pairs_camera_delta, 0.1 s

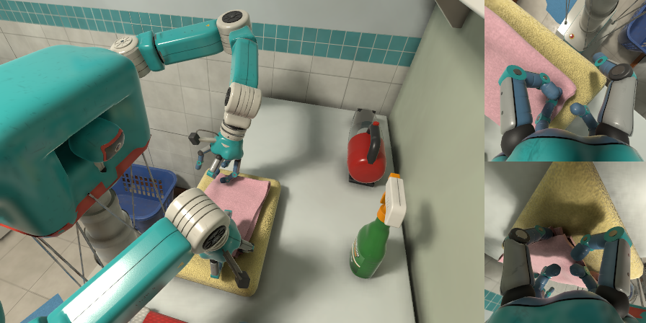R -35 177 569, 13 44 89, -98 -11 19, 39, tips 0 -33 121, 19 0 91, 0 19 91, -19 0 91. L -64 38 708, -31 81 51, -87 -45 19, 60, tips 0 58 123, 19 0 91, 0 -15 122, -20 0 90. Camera 568, 0 -76 -66

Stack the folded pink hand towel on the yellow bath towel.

R: position x=-2 y=+2 z=+0 rotation rx=+0.0 ry=-0.2 rz=+0.3 grip=-2 thumb thumb_x=+0 thumb_y=+1 thumb_z=+0 index index_x=+0 index_y=+0 index_z=+0 middle middle_x=+0 middle_y=+0 middle_z=+0 ring ring_x=+0 ring_y=+0 ring_z=+0 | L: position x=+0 y=+0 z=+1 rotation rx=+0.1 ry=-0.1 rz=+0.1 grip=+1 thumb thumb_x=+0 thumb_y=+0 thumb_z=+0 index index_x=+0 index_y=+0 index_z=+1 middle middle_x=+0 middle_y=-1 middle_z=+0 ring ring_x=+0 ring_y=+0 ring_z=+0
